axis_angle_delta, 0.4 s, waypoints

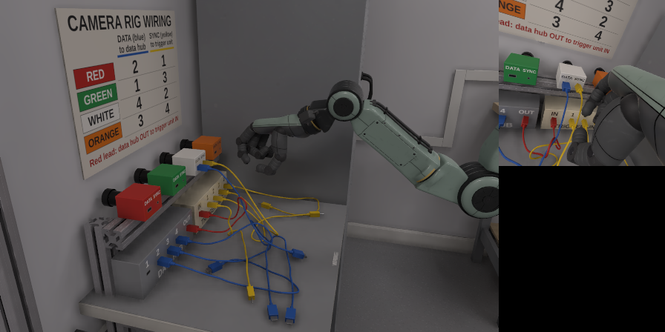R 674 253 178, 30 30 -91, 95 -15 26, 11, tips 22 35 129, 23 78 130, 8 52 89, -13 49 80. Camera 196 963 512, 53 -77 -36, -83 -56 0

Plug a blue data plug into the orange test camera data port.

position: -1.6 0.9 -0.5; rotation: -0.32 -0.38 0.87 29.0; gripper: 1.1; thumb: 0.0 0.0 0.0; index: 0.0 0.0 0.0; middle: 0.0 0.0 0.0; ring: 0.0 0.0 -0.1
